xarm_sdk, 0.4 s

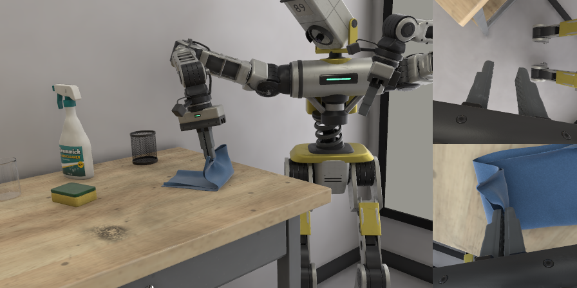R 447 -375 78, 3 16 -99, -22 -96 -16, 2. L 403 19 177, -8 -35 -93, -98 21 0, 28. Camera 1487 -209 336, -97 -14 -22, -13 99 -5
right.set_servo_cartesian([447.2, -375.0, 78.2, -170.6, 0.1, -12.6])
right.set_gripper_position(19)
left.set_servo_cartesian([402.9, 18.8, 176.5, 180.0, -21.0, -102.0])
left.set_gripper_position(218)

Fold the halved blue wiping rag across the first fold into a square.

right.set_servo_cartesian([433.3, -438.9, 51.1, -151.7, 0.1, -12.8])
right.set_gripper_position(0)
left.set_servo_cartesian([403.0, 19.0, 176.4, 179.9, -21.0, -102.0])
